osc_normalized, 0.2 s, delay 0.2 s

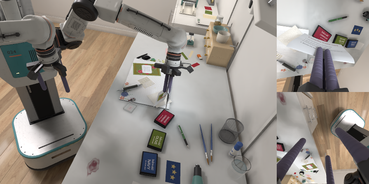R 452 69 993, -1 9 -100, -16 -98 -9, 96. L 638 513 923, 25 -18 -95, 90 -31 30, 9. Camera 1124 -26 1552, -58 44 -68, 53 84 9

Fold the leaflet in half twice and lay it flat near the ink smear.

[0.097, 0.052, 0.091, 0.098, 0.030, -0.173, -0.37, -0.024, -0.273, 0.027, -0.108, -0.160, -0.081, 0.92]
